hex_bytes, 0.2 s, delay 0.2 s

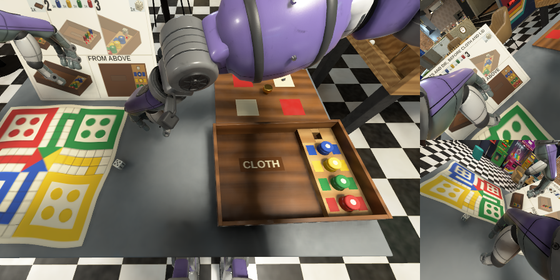R -131 329 218, 0 100 -1, -95 1 30, 22, tips 15 22 124, 15 73 125, 6 44 74, -10 40 66. L -327 246 323, 0 100 0, -17 0 -98, 39, tips 15 -20 124, 21 -74 125, 4 -74 125, -12 -75 122. Base. Head 0 60. Camera 428, 0 87 50, 100 0 0

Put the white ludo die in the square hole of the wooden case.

98799386C80380D863C63800800800800800800800800800800800800800800800800800800954800800800800800800800800800800800800800800800800800
